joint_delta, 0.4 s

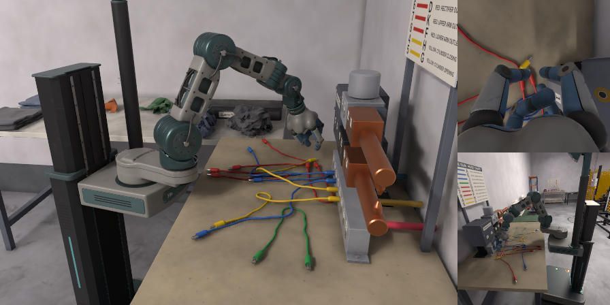R joints 9 -60 21 103 -1 28 87, 545 368 86, 29 37 -88, 80 -59 1, 25, tips 0 -22 158, 28 0 158, 0 22 158, 23 0 98. Torso joints 555. Base. Camera 758 -962 601, -35 86 -38, 93 36 -2

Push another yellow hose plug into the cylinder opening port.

R465552590422444533433499i501500500m500500500r500500501 B500500500
